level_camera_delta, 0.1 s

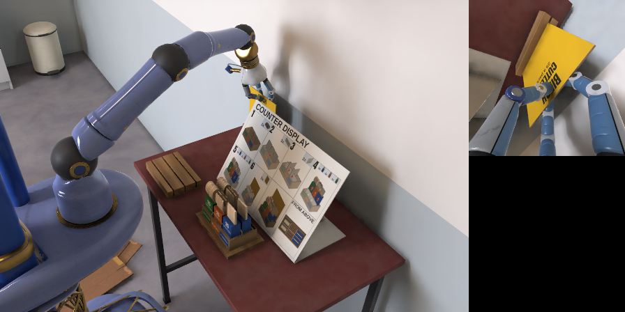R 94 808 1366, 26 95 16, 82 -30 49, 20, tips 0 2 143, 22 15 148, -22 15 147. Base. Camera 1812, 0 61 79, 100 -1 0

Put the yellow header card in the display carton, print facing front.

R500491500500500500498t500508494i498488498m501488498
